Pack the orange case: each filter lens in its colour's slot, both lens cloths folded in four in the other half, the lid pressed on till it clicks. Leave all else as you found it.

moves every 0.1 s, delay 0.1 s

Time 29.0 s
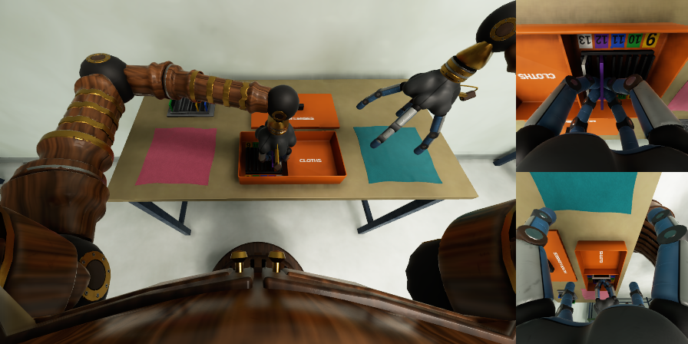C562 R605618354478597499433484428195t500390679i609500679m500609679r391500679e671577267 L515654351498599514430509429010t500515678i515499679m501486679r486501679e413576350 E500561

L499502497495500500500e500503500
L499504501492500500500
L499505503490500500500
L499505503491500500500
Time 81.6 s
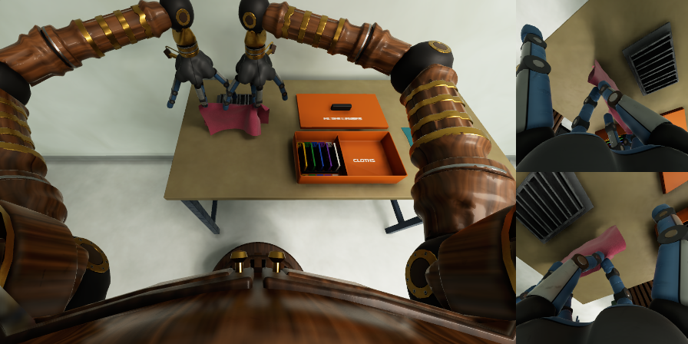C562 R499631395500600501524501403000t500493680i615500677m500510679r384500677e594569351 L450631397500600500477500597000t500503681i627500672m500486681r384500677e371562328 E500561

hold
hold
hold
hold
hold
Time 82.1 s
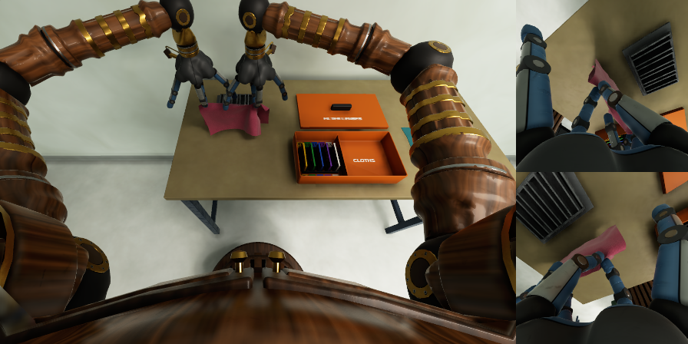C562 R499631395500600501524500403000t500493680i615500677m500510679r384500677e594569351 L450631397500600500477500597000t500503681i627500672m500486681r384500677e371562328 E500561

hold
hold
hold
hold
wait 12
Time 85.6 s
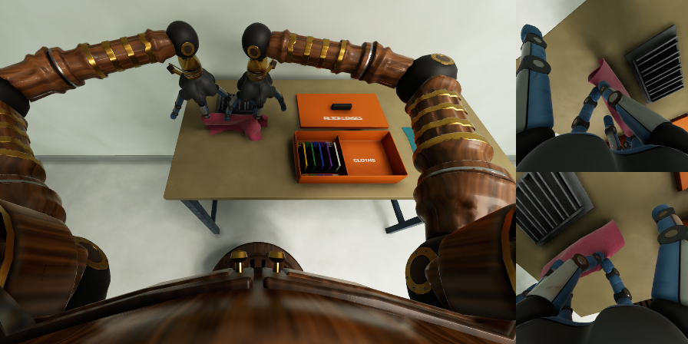C562 R499644390496599517523517404000t500493681i615500677m500510679r384500677e602576348 L450644391496598517476483596000t500503681i627500672m500486681r384500677e365568322 E500561

R500520471514500503500 L500520471513500503500e488511487
R500519470513500503500 L500519470513500503500
R500518470513500504500 L500518470513500503500
R500517470512500504500 L500518469513500503500
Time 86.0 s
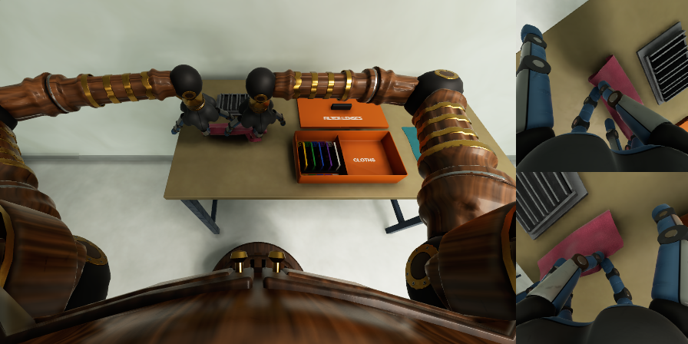C562 R499652380492594534522535409000t500492681i615500677m500510679r384500677e607581345 L449652381492594534478465591000t500503681i627500672m499487681r384500677e361571318 E500561

R500517468511500503500t500537471 L500517468512500503500
R500516468510500502500 L500515468510500503500
R500516468510500502500 L500515468510500503500
R500515469510500502500 L500515469510500503500
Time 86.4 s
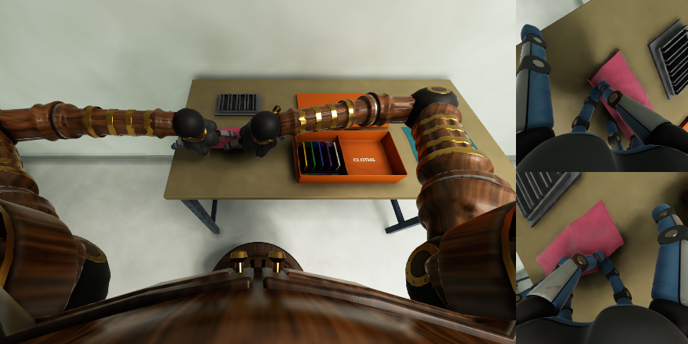C562 R499659367488586550520551417000t500492681i615500677m499509679r384500677e610589342 L449659368488586550479449583000t500503681i627500672m499487681r384500677e357578313 E500561

R500513473509500501500 L500513473508500503500
R499510478507500501500t500536472m501454460 L500510478507500502500m501549458
R500506487504500501500t500525481i508500496m501466473r492500496 L500505487t500475482i505500496m501537470r492500496
R501501495t500499495i517500491m501493491r483500491 Lt500498494i514500490m501511489r480500488
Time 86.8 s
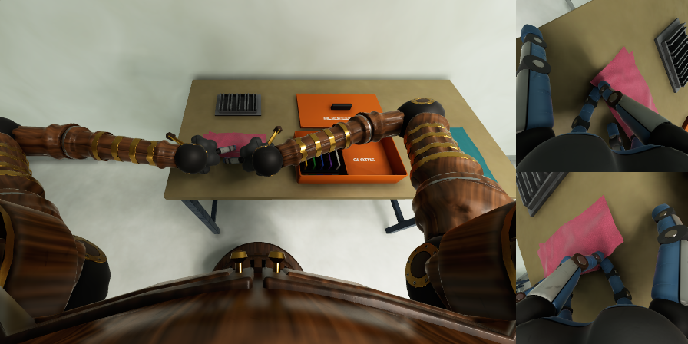C562 R498664356485579560519562423000t500492681i615500677m499509679r384500677e608597341 L449664358486579560481438576000t500503681i627500672m499487681r384500677e358586312 E500561

Rt500483500i528500482m501513500r477500486 Lt500518498i513500490m501491497r478500487
Rt500482500m501518501 Lt500521498m501488499r484500489
Rt500484500i515500488m501520504r486500490 Lt500523499m501485502r486500489
Rt500495499m500510502r491500493 Lt500510500i504500497m500492502
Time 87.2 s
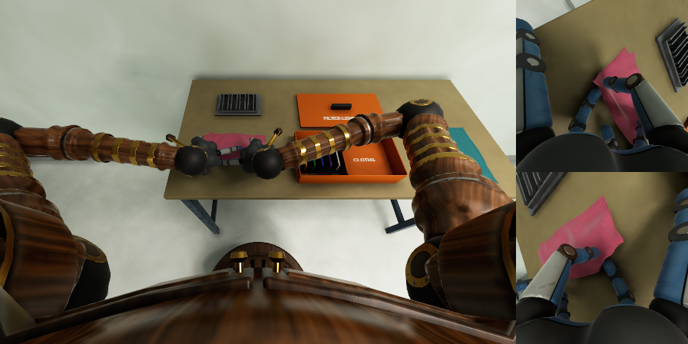C562 R498664356485578560519562424026t500474679i643500660m500520677r360500663e608598341 L449664358486579560481438576025t500524678i636500666m500480677r361500663e358586312 E500561

Rt500501499r494500495 Lt500501501i506500495m500494502
Ri501500499m500507503 Lt500497501i505500496
Rm500508503 Li505500496m500494503
Rm500509504 Li505500496m500493503
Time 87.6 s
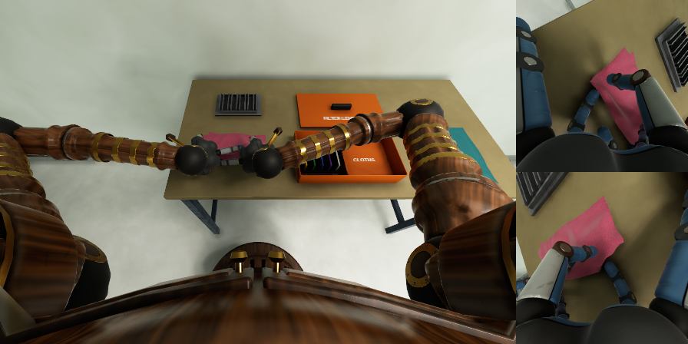C562 R498664356486579560519562424026t500475678i646500657m500521677r355500658e608598341 L449664358486579560481438577027t500525679i638500664m500478677r355500658e358586312 E500561

Li505500496
Rm500510504 L501501499i505500495m500493503
Rm499510504 L501501498m499492503
R500501494 L500500494i504500496
R500499489m499511504 L500499489m499491503
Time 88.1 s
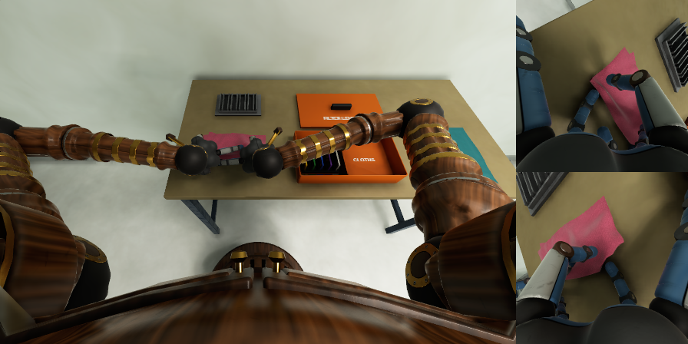C562 R498664356486579560519562424028t500475678i646500657m500522678r354500658e608598341 L449664357486579560481439577028t500525679i642500661m500478678r355500658e358586312 E500561

R500495483 L500496484
R500492480m500510504 L500495486m501492503
R500494486 L500496492
Rm500499500 Li505500496
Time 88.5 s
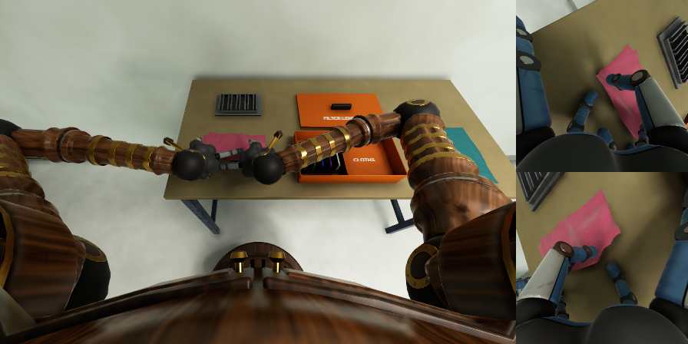C562 R498662350485579560519562424036t500475678i646500657m500531681r354500658e606598341 L449663353486579560481438577034t500525679i642500661m499472680r355500658e357586311 E500561

Rm500494498 Lm500499501
Rm500493497 Lm500501500
R501499499t500497500m500498497 L500499500t500503500i501500499m500498500
R501494500496500499500t500491500m500506498 L492493502497500500500t500509500m500492499
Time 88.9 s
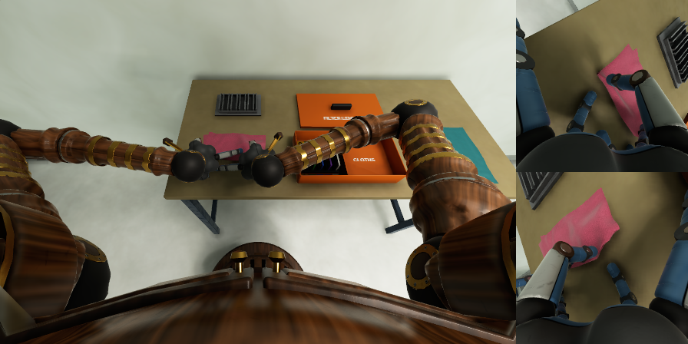C562 R498662349485579560519562424033t500475678i646500657m500528680r354500658e606599341 L448662352486579560481438577035t500525679i646500657m500471681r355500658e357586311 E500561

R500489501492500498500t500486501m500513500 L481485504492500499500m500493498
R500484503488500497500 L471478507488500497500m500497499
R500480504485500496500t500493500 L464473509485500496500e468454460
R500478504483500496500m500503500 L460469509483500496500m500502500e473452460
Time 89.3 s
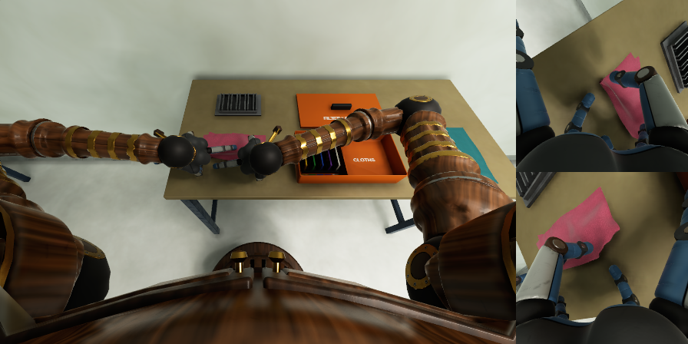C562 R498657350489587549521550416057t500462679i646500657m500538679r354500658e606593343 L439656354488586549480450584049t500534679i647500657m500465679r355500658e346570298 E500561

R500479504483501497500 L460468510483500496500
R499482506484503498500 L463469511484500496500
R496485507486508498500 L467470511486499496500
R492491509490519501500 L474473510490499497500
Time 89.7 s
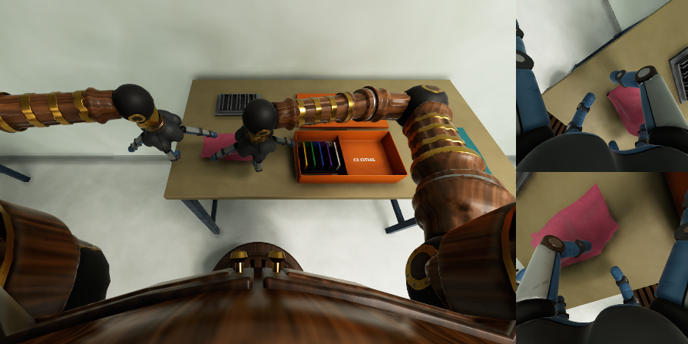C562 R498649351493596529521529407060t500460679i646500657m500540679r354500658e605589345 L424644358492596529478470593048t500534679i647500657m500466679r355500658e341555287 E500561

R489496510494530503500e480501507 L480477509494500498500
R488499510496535503500e479493509 L483479508496500499500
R487500511497535503500e478493509 L484479508496500500500
R486501512497535503500e480489509 L484479508496500500500
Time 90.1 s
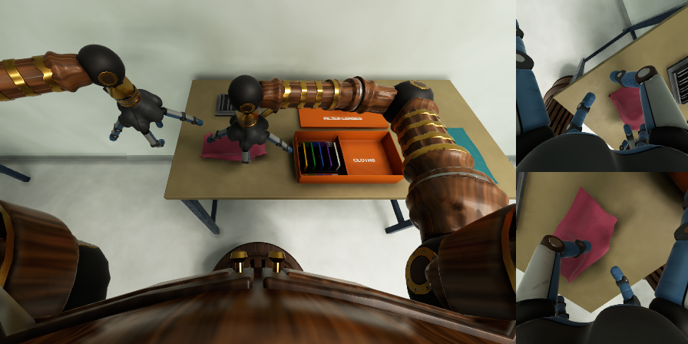C562 R493647356500598517474517405060t500460679i646500657m500540679r354500658e595588348 L413633362496599517476483596048t500534679i647500657m500466679r355500658e339546281 E500561

R486500512496535503500e481493507 L485479509496500499500
R487500512496535504500e482506503 L485479508496500499500
R487501512497535504500e484513501 L484479508496500500500
R487502511497535503500e483509502 L484479508496500500500
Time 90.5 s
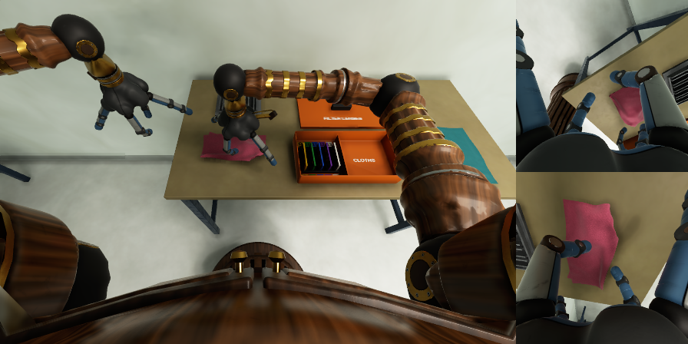C562 R487648361503599511432510427060t500460679i646500657m500540679r354500658e589587350 L406625365498599511477489597048t500534679i647500657m500466679r355500658e340543280 E500561

R486501511497534503500e484493505 L485479508496500499500
R487501511497534504500e488492504 L485480508496499499500
R488500511497532504500 L486480508496499500500
R491501509497526503500 L489484506497500500500
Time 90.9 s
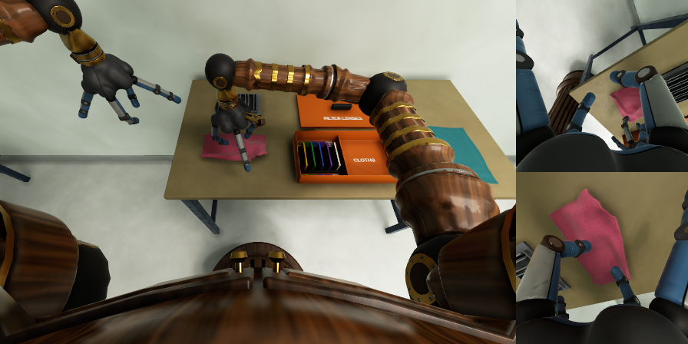C562 R480649366502600503402503479060t500460679i646500657m500540679r354500658e581588352 L398615369499600504476496597048t500534679i647500657m500466679r355500658e341538280 E500561

R493500506498519502500 L492488504498500500500
R497499502500510501500 L496493501
R500499500500503501500 L500497500
hold
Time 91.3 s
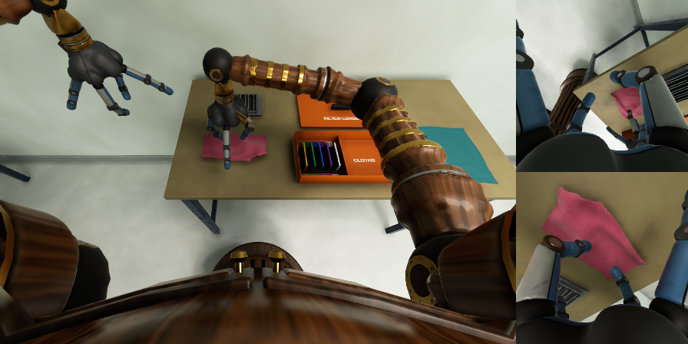C562 R477649369501600500400501503060t500460679i646500657m500540679r354500658e579590351 L395611371500600501476499597048t500534679i647500657m500466679r355500658e341538280 E500561

hold
hold
hold
R499509500501501500500
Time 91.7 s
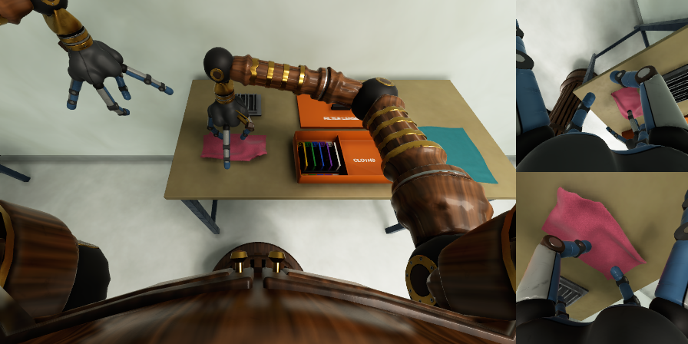C562 R477649369500600500400500503060t500460679i646500657m500540679r354500658e579591351 L395611371499600501476499597048t500534679i647500657m500466679r355500658e341538281 E500561

R497519502501503500500
R496524502500504500500e493510498
R496524502500504500500
R498521501
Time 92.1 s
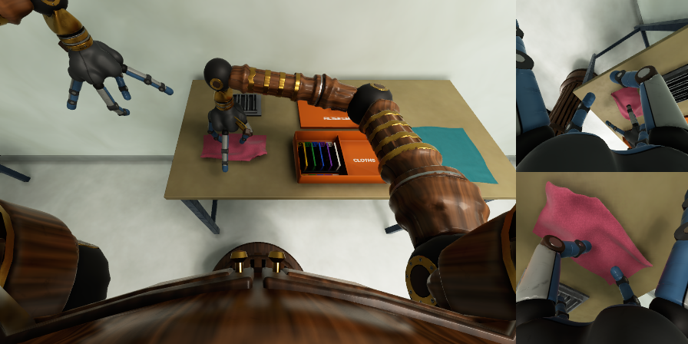C562 R475658370500600500400500507060t500460679i646500657m500540679r354500658e578594350 L395612371499600501476499597048t500534679i647500657m500466679r355500658e341538281 E500561

R499518499
R501515499
R501513499
R501507499
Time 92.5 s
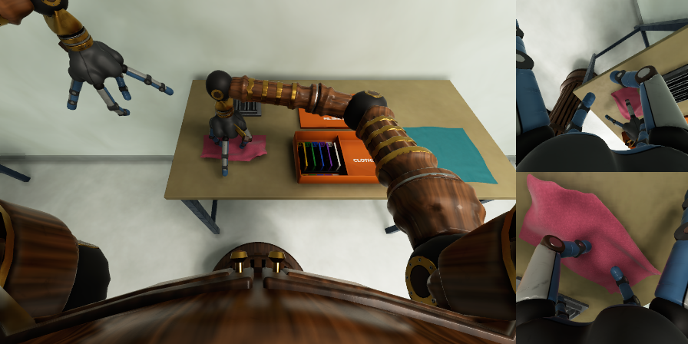C562 R475666370500600500400500509060t500460679i646500657m500540679r354500658e577598349 L395612371499600501476499597048t500534679i647500657m500466679r355500658e341538281 E500561

R501502499
Rt500504500m500496500
hold
Rt500504500
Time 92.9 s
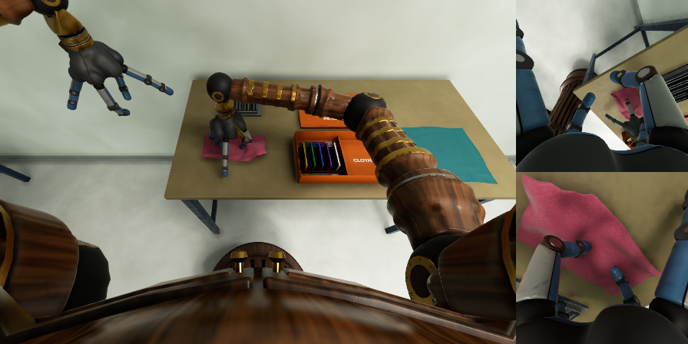C562 R474667371500600500400500509056t500462678i646500657m500538678r354500658e577599349 L395612371499600501476499597048t500534679i647500657m500466679r355500658e341538281 E500561

Rt500504501m500496501
hold
Rt500504501m500496501
Rt500505500m500495500
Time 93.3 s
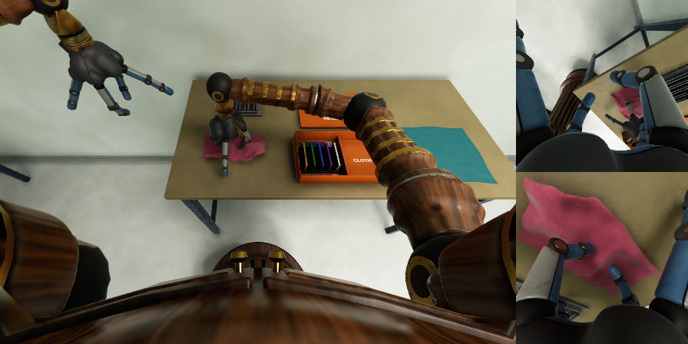C562 R475667371500600500400500509046t500467679i646500657m500533679r354500658e577599349 L395612371499600501476499597048t500534679i647500657m500466679r355500658e341538281 E500561

Rt500505500m500495500
Rt500505500m500495500
Rt500504500m500496500
Rt500504500m500496500
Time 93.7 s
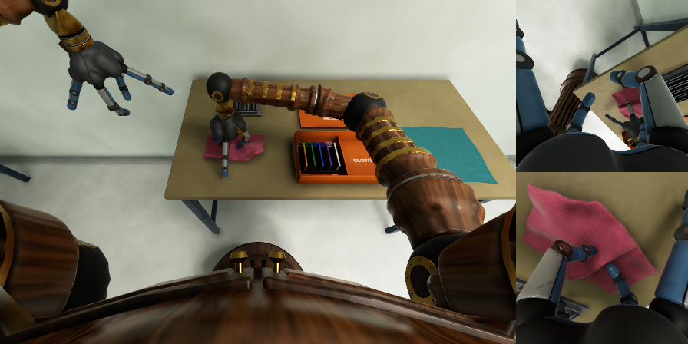C562 R475667371500600500400500509034t500474678i646500657m500527678r354500658e576599349 L395612371499600501476499597048t500534679i647500657m500466679r355500658e341538281 E500561

Rt500504501m500496501
Rt500504501
Rt500504501m500496501
Rt500505500m500495500
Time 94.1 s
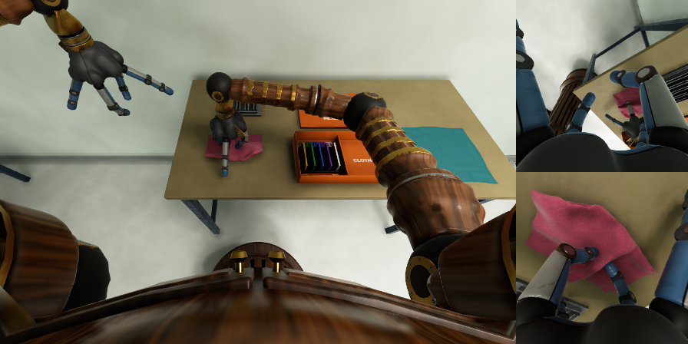C562 R475667371500600500400500509023t500479679i646500657m500522679r354500658e576599349 L395612371499600501476499597048t500534679i647500657m500466679r355500658e341538281 E500561

Rt500505500m500495500
Rt500505500m500495500
Rt500504500m500496500
Rt500504501m500496501
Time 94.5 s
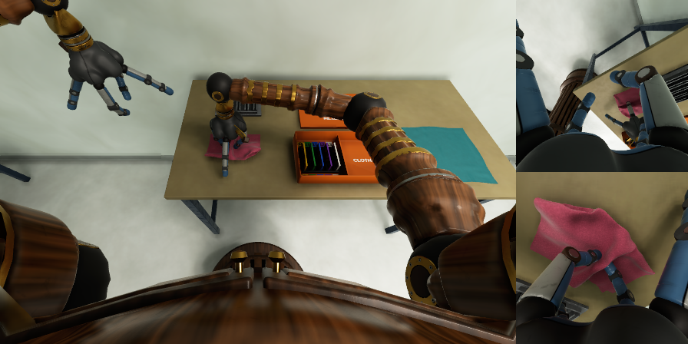C562 R474667371500600500400500509010t500486678i646500657m500516678r354500658e577599349 L395612371499600501476499597048t500534679i647500657m500466679r355500658e341538281 E500561

Rt500504501m500496501
Rt500504501m500496501
Rt500505500m500495500
Rt500502499m500497499
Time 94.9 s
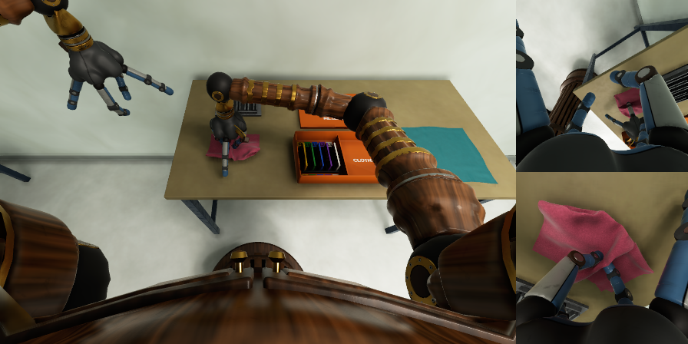C562 R474666371500600500400500509002t500490680i646500657m500512680r354500658e577599349 L395612371499600501476499597048t500534679i647500657m500466679r355500658e341538281 E500561

Rt500515491i497500503m500479487r503500503
Rt500527481i495500505m500462472r507500506
Rt500535473i492500506m500453459r508500506
Ri492500506r508500506
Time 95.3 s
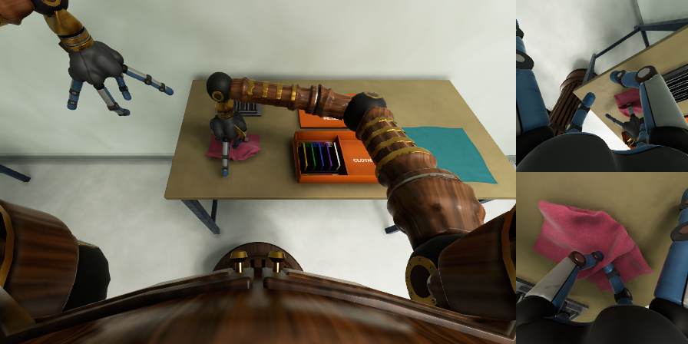C562 R475666371500600500400500509000t500491679i643500660m500511679r358500661e577599349 L395612371499600501476499597048t500534679i647500657m500466679r355500658e341538281 E500561

Ri492500506r508500506
Ri492500505r508500505
Ri492500505r508500505
Ri492500505r508500505
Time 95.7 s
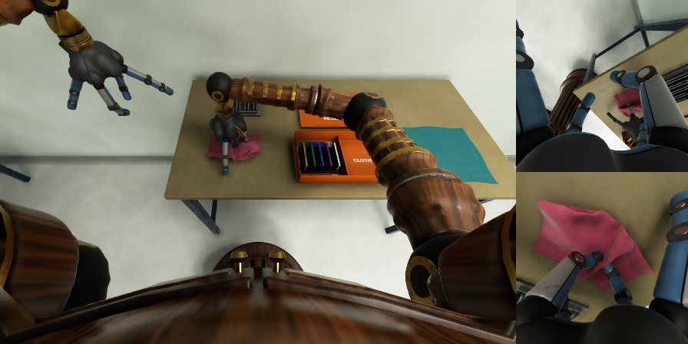C562 R474666371500600500400500509000t500491679i631500668m500510679r370500669e576599349 L395612371499600501476499597048t500534679i647500657m500466679r355500658e341538281 E500561

R501499499500500501500i492500505r508500505
R501492499500500502500i492500505r508500505
R501484499500499502500i492500504r509500504e504493502
R501480499500499502500i492500504r507500503e504490503
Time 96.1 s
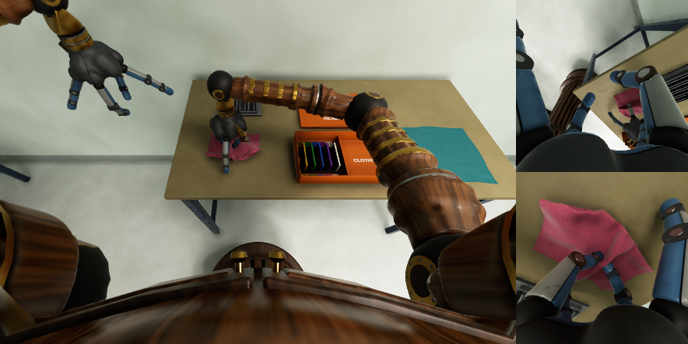C562 R475664370499600500400499508000t500491680i623500673m500510679r378500674e577599349 L395612371499600501476499597048t500534679i647500657m500466679r355500658e341538281 E500561

R503480498500499503500i493500503r506500502
R505480498500499503500
R509478497500499503500
R514475495500499504500
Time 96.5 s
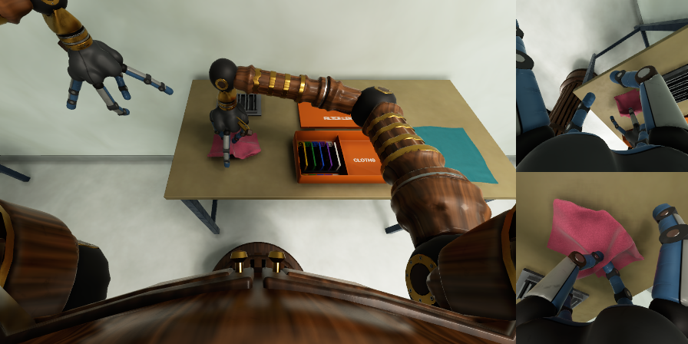C562 R476654370494600500400494507000t500491679i616500677m500510679r385500677e582595349 L395611371499600501476499597048t500534679i647500657m500466679r355500658e341537281 E500561

R520475494500498504500
R525479493500498504500e529496494
R529485491500498505500e534500490
R532491490500498505500e536506486
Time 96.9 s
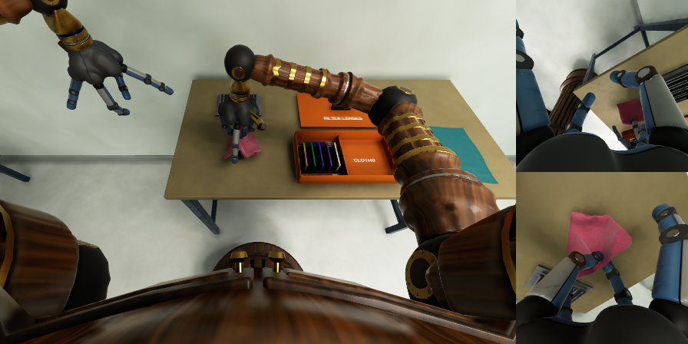C562 R485645368488599501401488504000t500491679i615500677m500510679r385500677e592594348 L395611371499600501476499597048t500534679i647500657m500466679r355500658e341538281 E500561

R534496490500499504500e537511483
R534499490499499504500e536511481
R534500490499498504500e536510479
R534500490500498504500e536510477
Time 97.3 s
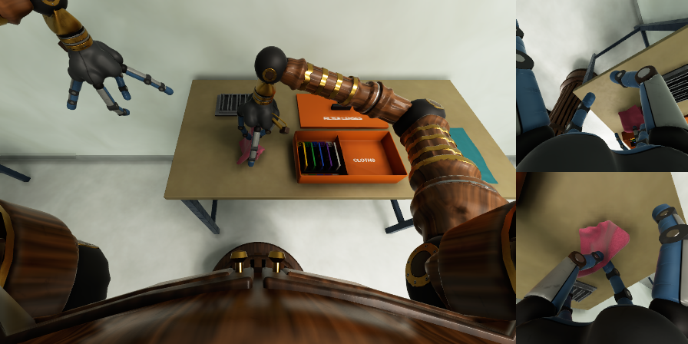C562 R499644364481598501402481502000t500491679i615500677m500510679r385500677e609598340 L395611371499600501476499597048t500534679i647500657m500466679r355500658e341538281 E500561

R534500490500498504500
R534500490499498504500
R530500491499499503500
R524499493500499503500
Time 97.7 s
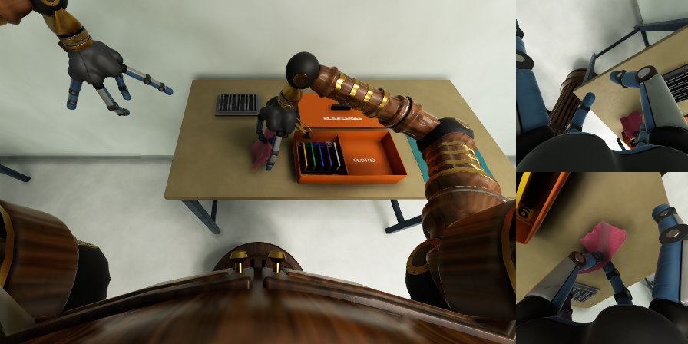C562 R513644360474597500403474499000t500491679i615500677m500510679r385500677e625602329 L394611371499600501476499597048t500534679i647500657m500466679r355500658e341538281 E500561

R515499495
R506500497
hold
hold
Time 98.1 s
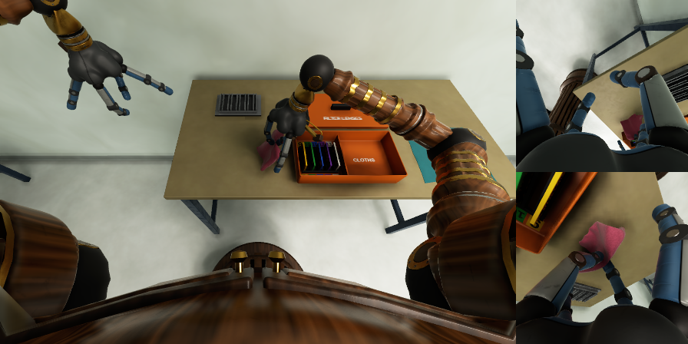C562 R518644359472596500404472498000t500491679i615500677m500510679r385500677e631605323 L394611371499600501476499597048t500534679i647500657m500466679r355500658e341538281 E500561

hold
hold
hold
hold
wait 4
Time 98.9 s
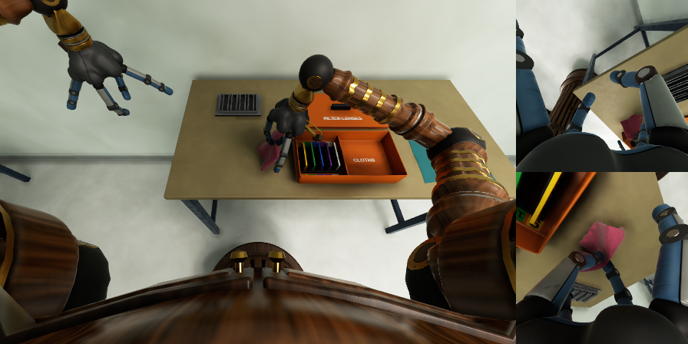C562 R518644359473596500404473498000t500491679i615500677m500510679r385500677e631605323 L394611371499600501476499597048t500534679i647500657m500466679r355500658e341538281 E500561

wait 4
R503499499
R513499496500500501500
R524499493500500503500e520503479
R532500492500500503500
R536499491500500503500
